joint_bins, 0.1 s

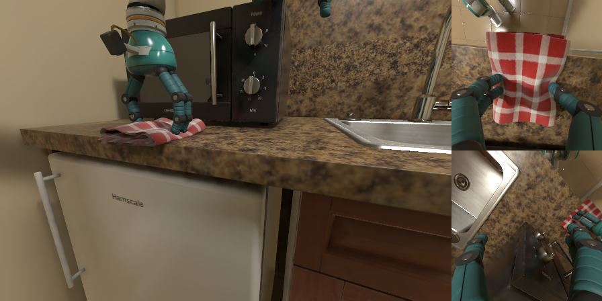R joints 159 0 107 87 57 104 35, 480 -299 1149, 0 0 -100, 0 100 0, 126, tips 0 -75 146, 12 74 147, -12 74 147. L joints 135 30 -100 71 -61 78 111, 538 -47 931, -1 0 -100, 68 74 -1, 75, tips 0 45 145, 12 -47 147, -12 -47 146. Torso joints 395. Camera 183 -36 970, 89 -38 -26, -39 -92 0

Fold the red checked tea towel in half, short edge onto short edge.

128 128 128 128 128 128 128 255 128 128 128 128 128 128 128 128 128 131 129 129 127 130 131 128 143 128 128 128 128 128 128 128 128 128 128
